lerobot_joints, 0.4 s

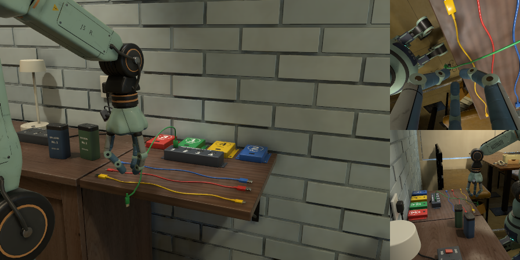R joints 19 -22 127 3 60 39, 284 -90 862, 2 -4 -100, 51 -86 4, 21, tips 0 -19 147, 16 9 146, -16 9 147. Torso joints 30. Base. Camera -418 -411 1159, 94 22 -26, 23 -97 1
{"j1.pos": 19.4, "j2.pos": -21.5, "j3.pos": 126.9, "j4.pos": 3.3, "j5.pos": 59.7, "j6.pos": 39.1, "grip.pos": 14, "thumb_x.pos": 0.0, "thumb_y.pos": -18.7, "thumb_z.pos": 146.7, "index_x.pos": 15.5, "index_y.pos": 8.8, "index_z.pos": 146.3, "middle_x.pos": -15.8, "middle_y.pos": 9.2, "middle_z.pos": 146.6, "t1.pos": 30.0, "forward.pos": 0.0, "left.pos": 0.0, "turn_left.pos": 0.0}

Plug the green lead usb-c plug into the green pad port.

{"j1.pos": 17.6, "j2.pos": -22.8, "j3.pos": 128.4, "j4.pos": 0.7, "j5.pos": 58.6, "j6.pos": 59.1, "grip.pos": 15, "thumb_x.pos": 0.0, "thumb_y.pos": -18.8, "thumb_z.pos": 146.7, "index_x.pos": 15.7, "index_y.pos": 8.8, "index_z.pos": 146.3, "middle_x.pos": -15.8, "middle_y.pos": 8.8, "middle_z.pos": 146.6, "t1.pos": 30.0, "forward.pos": 0.0, "left.pos": 0.0, "turn_left.pos": 0.0}
